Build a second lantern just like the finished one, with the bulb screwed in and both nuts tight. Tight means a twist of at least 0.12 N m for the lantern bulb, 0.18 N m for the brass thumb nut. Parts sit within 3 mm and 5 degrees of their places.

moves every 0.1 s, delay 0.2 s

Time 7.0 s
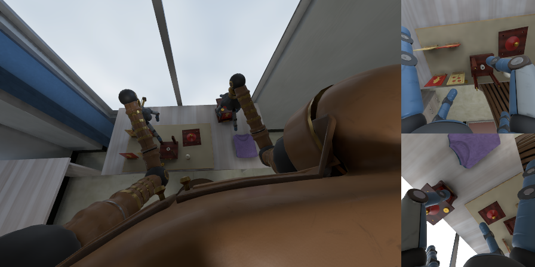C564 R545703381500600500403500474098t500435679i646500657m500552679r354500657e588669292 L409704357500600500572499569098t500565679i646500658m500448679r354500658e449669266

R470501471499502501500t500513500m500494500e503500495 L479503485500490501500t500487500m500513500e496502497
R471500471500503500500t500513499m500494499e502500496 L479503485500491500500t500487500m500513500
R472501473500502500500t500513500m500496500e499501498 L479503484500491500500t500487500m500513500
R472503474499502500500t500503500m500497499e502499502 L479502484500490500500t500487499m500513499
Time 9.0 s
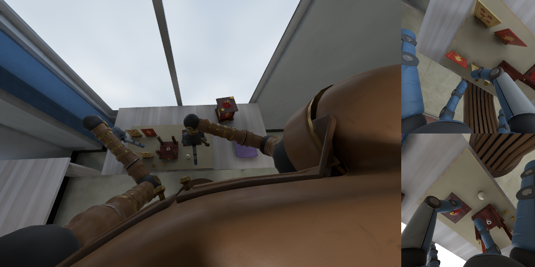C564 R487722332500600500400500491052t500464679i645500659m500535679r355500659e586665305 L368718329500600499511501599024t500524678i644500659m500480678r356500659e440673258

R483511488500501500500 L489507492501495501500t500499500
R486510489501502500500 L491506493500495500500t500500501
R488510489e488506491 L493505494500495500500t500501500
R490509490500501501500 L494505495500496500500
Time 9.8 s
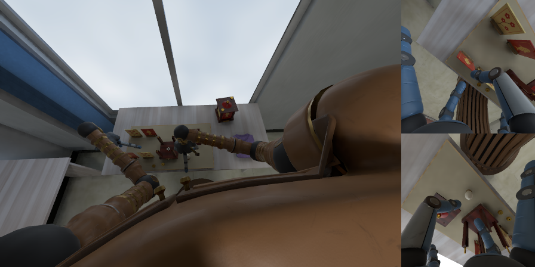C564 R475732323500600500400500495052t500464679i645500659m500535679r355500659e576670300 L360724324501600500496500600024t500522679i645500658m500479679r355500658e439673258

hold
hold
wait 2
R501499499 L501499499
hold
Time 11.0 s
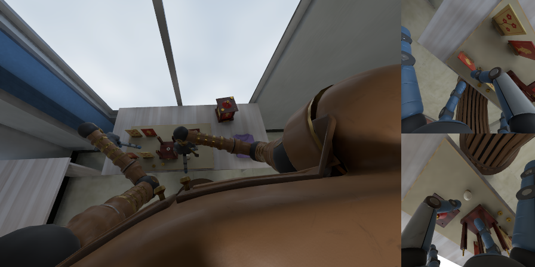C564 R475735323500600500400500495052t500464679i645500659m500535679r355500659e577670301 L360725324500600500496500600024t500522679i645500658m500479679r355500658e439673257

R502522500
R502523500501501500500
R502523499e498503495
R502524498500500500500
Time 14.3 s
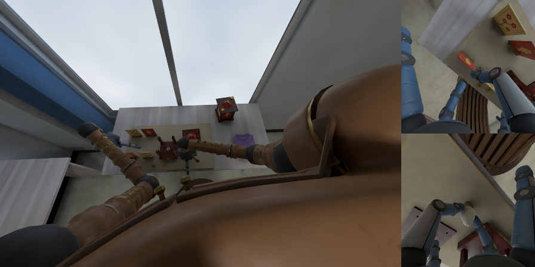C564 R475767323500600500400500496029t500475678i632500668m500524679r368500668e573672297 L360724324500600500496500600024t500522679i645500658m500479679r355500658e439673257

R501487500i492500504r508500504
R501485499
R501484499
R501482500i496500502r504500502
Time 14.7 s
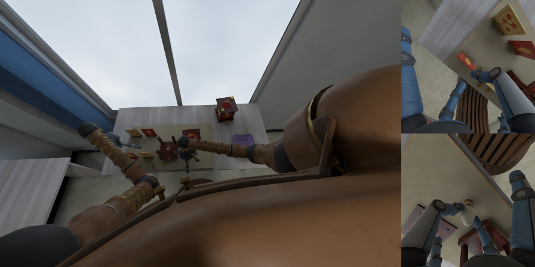C564 R475763323499600500400499496029t500475678i623500674m500524679r377500674e574671298 L360724324500600500496500600024t500522679i645500658m500479679r355500658e439673257

R501482502
R500482506e499500500
R499482509e497501500
R500482512e496501502
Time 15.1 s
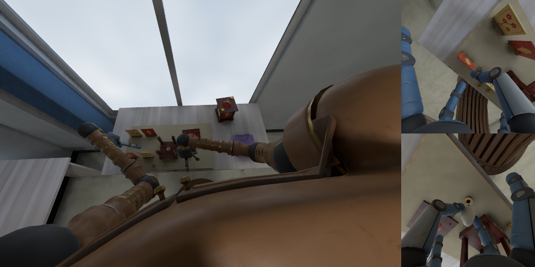C564 R475755324499600500400499496029t500475678i617500676m500524679r383500676e576670300 L360724324500600500496500600024t500522679i645500658m500479679r355500658e439673257

R500484516
R499485518
R498486518
R493488518
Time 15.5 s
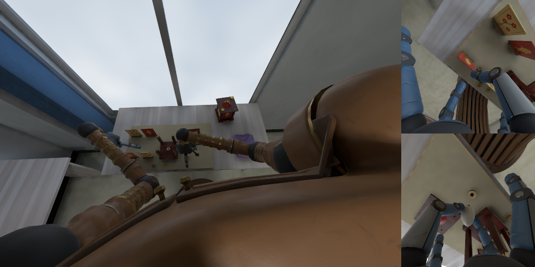C564 R475747329499600500400499496029t500475678i616500677m500524679r384500677e575670300 L360724324500600500496500600024t500522679i645500658m500479679r355500658e439673257

R488489517
R482491513
R478494507
R476496502
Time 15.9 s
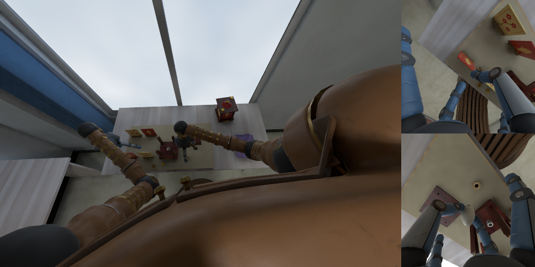C564 R471742338500600499400500496029t500475678i616500677m500524679r384500677e570670303 L360724324500600500496500600024t500522679i645500658m500479679r355500658e439673257

R475498499
R474499498
R475499499
R476499500
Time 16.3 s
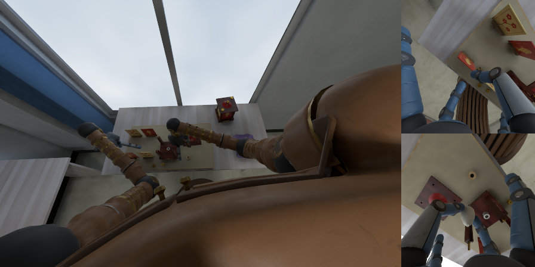C564 R461740340500600499400500496029t500475678i616500677m500524679r384500677e560670306 L360724324500600500496500600024t500522679i645500658m500479679r355500658e439673257

R476498499
R477498498
R477499498
R478500498
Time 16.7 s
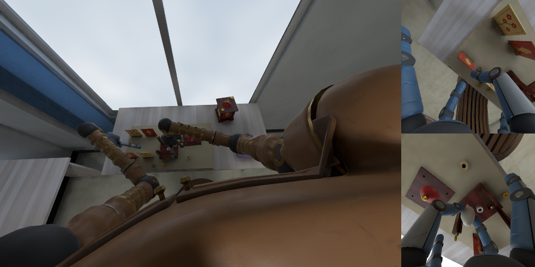C564 R450740339500600499400500496029t500475678i616500677m500524679r384500677e550668311 L360724324500600500496500600024t500522679i645500658m500479679r355500658e439673257

R480500498
R482503498
R484506498
R489509499
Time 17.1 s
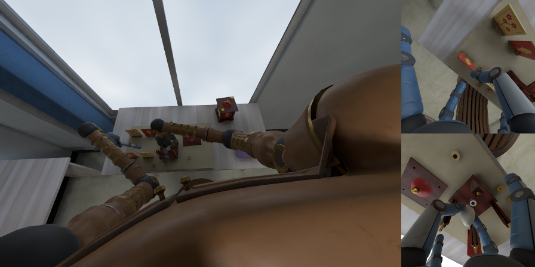C564 R440740339500600500400500496029t500475678i616500677m500524679r384500677e542665316 L360724323500600500496500600024t500522679i645500658m500479679r355500658e439673257

R494512498
R498513498
R500511499
R501510498
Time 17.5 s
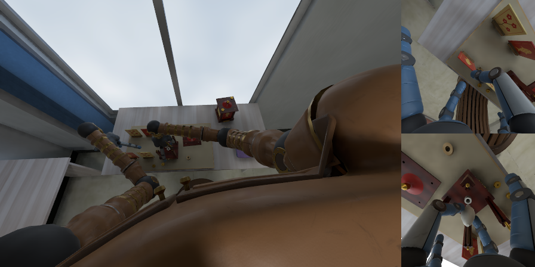C564 R434745338500600500400500496029t500475678i616500677m500524679r384500677e536663317 L360724323500600500496500600024t500522679i645500658m500479679r355500658e439673257

R502508498
R501504499
hold
hold
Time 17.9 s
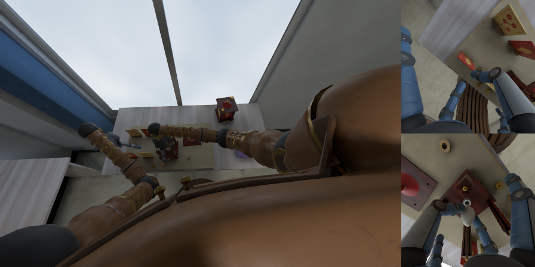C564 R434750338500600500400500496029t500475678i616500677m500524679r384500677e535664316 L360724323500600500496500600024t500522679i645500658m500479679r355500658e439673257

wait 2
R502500499
hold
R503501500
R504502501
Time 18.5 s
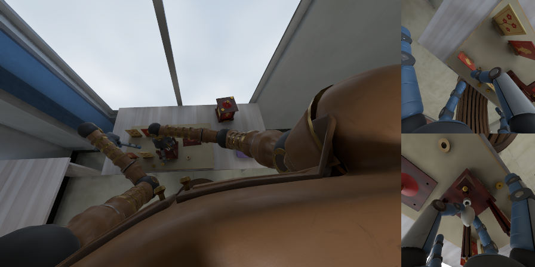C564 R434750338500600500400500496029t500475678i616500677m500524679r384500677e535664316 L360724323500600500496500600024t500522679i645500658m500479679r355500658e439673257

R504503501
R502503500
R501503499
R501502499
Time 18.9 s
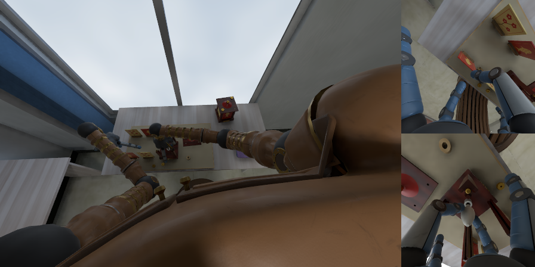C564 R435751339500600500400500496029t500475678i616500677m500524679r384500677e536664316 L360724323500600500496500600024t500522679i645500658m500479679r355500658e439673257

R501502500
R501502500
R501502499
R501501499
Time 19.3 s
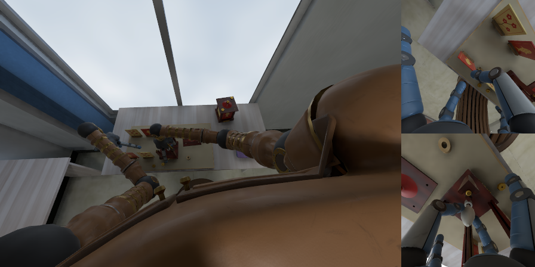C564 R435753339500600500400500496029t500475678i616500677m500524679r384500677e535664316 L360724323500600500496500600024t500522679i645500658m500479679r355500658e439673257

R501501500
R501501500
R501501500
hold
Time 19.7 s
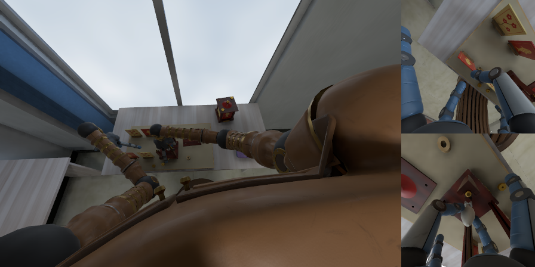C564 R435754339500600500400500496029t500475678i616500677m500524679r384500677e535664316 L360724323500600500496500600024t500522679i645500658m500479679r355500658e439673257

R502500499
hold
R501501499
R501501499
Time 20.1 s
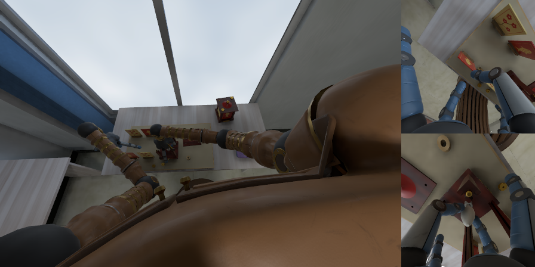C564 R435755339500600500400500496029t500475678i616500677m500524679r384500677e535664315 L360724323500600500496500600024t500522679i645500658m500479679r355500658e439673257

R501501499
hold
R501500500
R501501500
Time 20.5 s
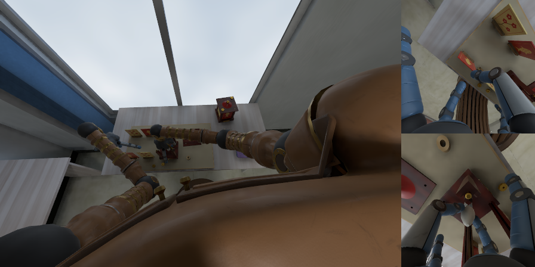C564 R435755339500600500400500496029t500475678i616500677m500524679r384500677e535664315 L360724323500600500496500600024t500522679i645500658m500479679r355500658e439673257

R501501499
hold
R501500499
hold
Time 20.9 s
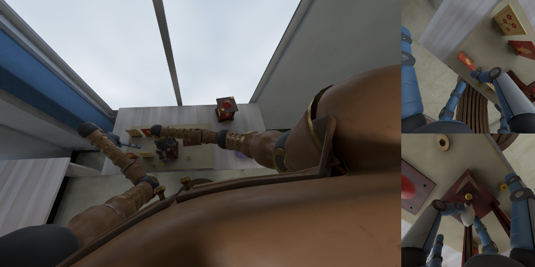C564 R435756339500600500400500496029t500475678i616500677m500524679r384500677e535664315 L360724323500600500496500600024t500522679i645500658m500479679r355500658e439673257

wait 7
R502500499
hold
R501501500
hold
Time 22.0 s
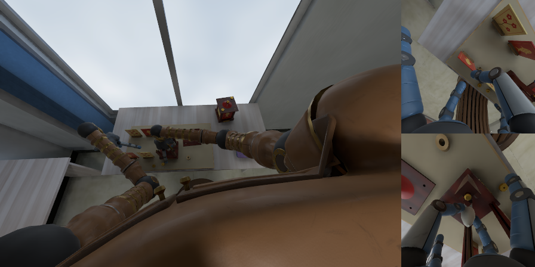C564 R435756338500600500400500496029t500476678i616500677m500524679r384500677e535664315 L360724323500600500496500600024t500522679i645500658m500479679r355500658e439673257

hold
R502500499
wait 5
Rt500507497i499500500m500488494r501500500
Rt500506497m500489494
Rm500489495
hold
Rm500489495
hold
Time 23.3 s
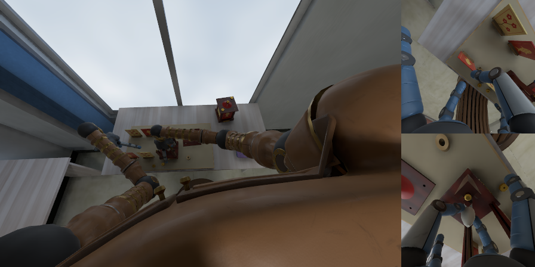C564 R435757339500600500400500496030t500476678i615500677m500525679r385500677e535664315 L360724323500600500496500600024t500522679i645500658m500479679r355500658e439673257

Rm500490495
Rt500505498
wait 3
R501500500500502500500
R501500500500507500500
R501500499500513500500
R501500499500515500500
R502500499500515500500
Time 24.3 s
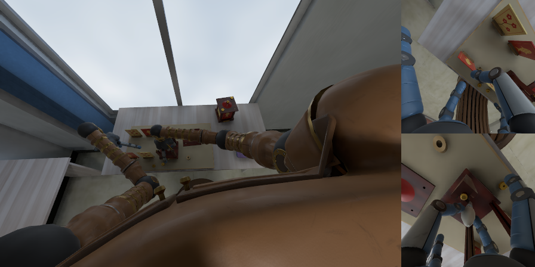C564 R435757339500600500400500503030t500476678i615500677m501525679r385500677e534665315 L360724323500600500496500600024t500522679i645500658m500479679r355500658e439673257

R502500499500515500500
R501500499500515500500
R501500499501515500500
R502500499501515501500
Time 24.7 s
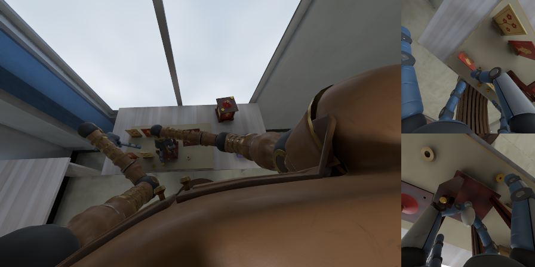C564 R435757339500600499404500529029t500476678i615500677m501525679r385500677e534666311 L360724323500600500496500600024t500522679i645500658m500479679r355500658e439673257

R502500499500515501500
R502500500500515500500
R501500499500515500500
R501499499500495501500m498490496
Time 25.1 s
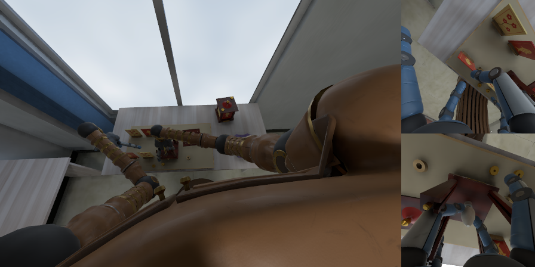C564 R435757339500600500413500550029t500476678i615499677m501525679r384501677e533667309 L360724323500600500496500600024t500522679i645500658m500479679r355500658e439673257

hold
hold
hold
hold
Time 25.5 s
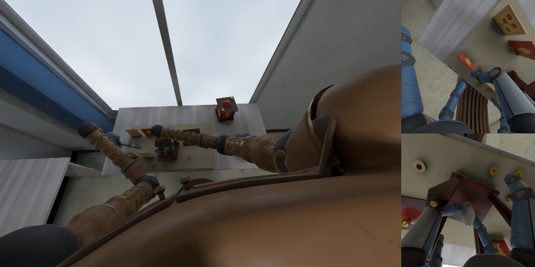C564 R435757338499600500411500546030t500476679i615500677m499525679r384500677e534667309 L360724324500600500496500600024t500522679i645500658m500479679r355500658e439673257

Rt500503499m500495498
Rt500501500m500499500
Rt500499500m500501500
Rt500498500m500502500
Rt500498499m500502499
R501499499t500497500m500503500
Rt500497500m500504500
Rt500497500i515500492r485500492
Ri520500489m501502500r480500489
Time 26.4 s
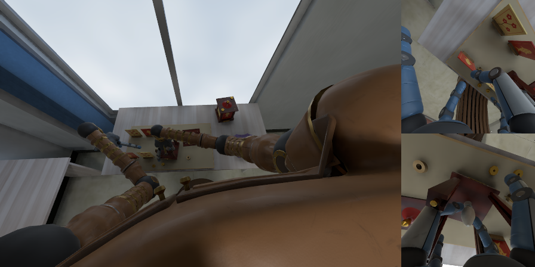C564 R435756338499600500411499546038t500471679i615500677m499529679r384500677e534668308 L360724323500600500496500600024t500522679i645500658m500479679r355500658e439673257

Rt500499500i522500486r478500486
Ri517500488r483500488
Ri512500491r489500491
Rr493500494
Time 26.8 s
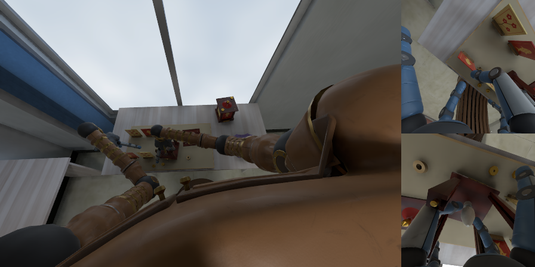C564 R435756338499600500411499546041t500470679i638500664m500531679r362500664e534668308 L360724323500600500496500600024t500522679i645500658m500479679r355500658e439673257

Ri503500497r496500497
Ri501500499
hold
hold
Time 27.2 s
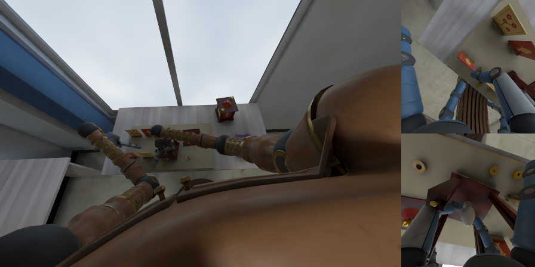C564 R435756338499600500411499546041t500470679i645500658m500531679r354500657e534668308 L360724323500600500496500600024t500522679i645500658m500479679r355500658e439673257

R501499500500499500500
R501499500500498500500
hold
hold
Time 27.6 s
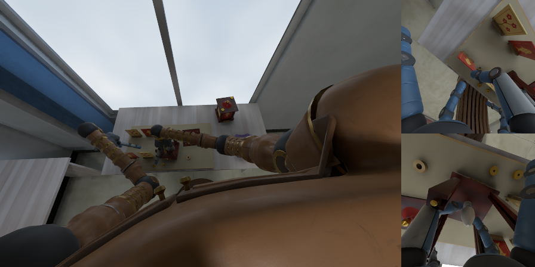C564 R435756339499600500411500545041t500470679i646500657m500531679r354500658e534667309 L360724324500600500496500600024t500522679i645500658m500479679r355500658e439673257

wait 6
Rt500505500m500494500
hold
Rt500505500
Rt500505500m500494499
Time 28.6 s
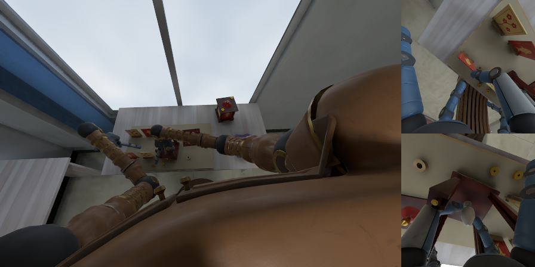C564 R435756339499600500410500544034t500473679i646500657m500527679r354500658e534667309 L360724323500600500496500600024t500522679i645500658m500479679r355500658e439673257

Rt500501500m500498499
Rt500503498i498500502m500494497r501500501
Rt500506496i493500506m500490495r505500504
Rr510500508
Ri492500506
Ri492500506r508500506
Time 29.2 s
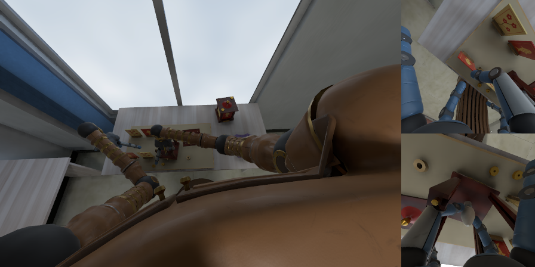C564 R435756338499600500410500544030t500475678i642500661m500524679r357500660e534667309 L360724323500600500496500600024t500522679i645500658m500479679r355500658e439673257

Ri492500506r508500506
Ri492500505r508500505
Ri492500505r508500505
Ri492500505r508500505
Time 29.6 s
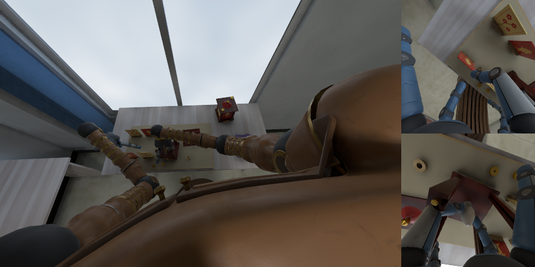C564 R435757338499600500410500544030t500475678i634500667m500524679r366500667e534667309 L360724323500600500496500600024t500522679i645500658m500479679r355500658e439673257

Ri492500505r508500505
Ri492500504r507500504
hold
hold
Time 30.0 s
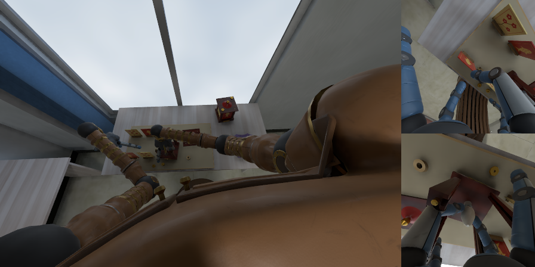C564 R435757338499600500410500544030t500475678i625500673m500524679r376500673e534667309 L360724323500600500496500600024t500522679i645500658m500479679r355500658e439673257

R502499499500502500500i496500502
R502499499500506500500
R501499499500509500500
R501499499500510500500
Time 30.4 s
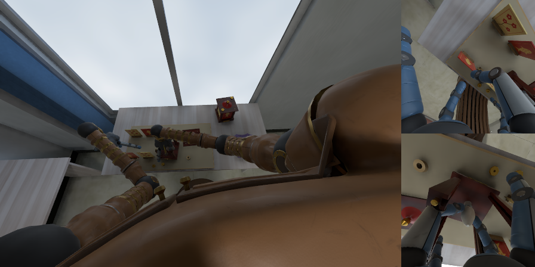C564 R435757338499600500411500545030t500475678i619500676m500524679r380500676e534667309 L360724323500600500496500600024t500522679i645500658m500479679r355500658e439673257

R501499499500511500500
R501499499500511500500
R501499500500496500500
hold
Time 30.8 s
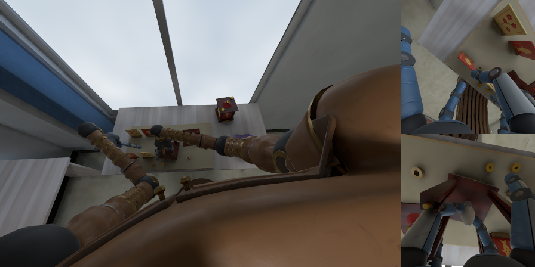C564 R435757338499600499418500558030t500475678i616499677m501524679r380501676e533668307 L360724323500600500496500600024t500522679i645500658m500479679r355500658e439673257

R502499500
hold
hold
Rt500503499m500495498r501500500
